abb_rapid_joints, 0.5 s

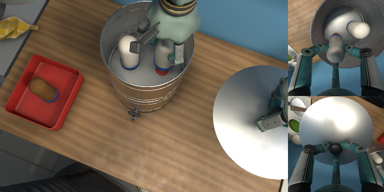R joints 102 36 -88 82 -125 124 93, 561 -232 365, 0 0 -100, 0 100 0, 22, tips 0 -20 146, 17 12 146, -14 9 146. L joints 102 4 -104 58 -106 104 127, 602 12 303, 0 0 -100, -30 95 0, 42, tips 0 27 146, 24 -15 146, -26 -16 146. Torso joints 442. Camera 368 -74 797, 21 13 -97, 54 -84 1
T_ROB_R: MoveAbsJ [101.8,36.5,-88.1,82.5,-125.2,124.3,93.4], vmax, fine, tool0;
T_ROB_R: g_MoveTo 21.8;
T_ROB_R: Set_thumb [0.0,-19.7,145.8];
T_ROB_R: Set_index [17.2,11.7,145.7];
T_ROB_R: Set_middle [-13.7,8.8,145.9];
T_ROB_L: MoveAbsJ [101.8,3.9,-103.7,57.6,-105.8,103.6,126.7], vmax, fine, tool0;
T_ROB_L: g_MoveTo 42.0;
T_ROB_L: Set_thumb [0.0,27.4,146.0];
T_ROB_L: Set_index [24.3,-15.3,145.8];
T_ROB_L: Set_middle [-26.2,-16.3,145.9];
Set_torso [442.1];

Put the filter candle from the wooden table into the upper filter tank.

T_ROB_R: MoveAbsJ [101.9,36.5,-88.1,82.5,-125.2,124.4,93.4], vmax, fine, tool0;
T_ROB_R: g_MoveTo 7.3;
T_ROB_R: Set_thumb [-2.0,0.3,134.8];
T_ROB_R: Set_index [-9.9,-3.3,127.7];
T_ROB_R: Set_middle [12.3,-3.1,128.9];
T_ROB_L: MoveAbsJ [99.9,4.0,-103.7,58.2,-106.5,101.6,128.2], vmax, fine, tool0;
T_ROB_L: g_MoveTo 27.4;
T_ROB_L: Set_thumb [0.0,4.6,135.6];
T_ROB_L: Set_index [-4.4,-0.7,130.7];
T_ROB_L: Set_middle [3.8,-0.3,129.9];
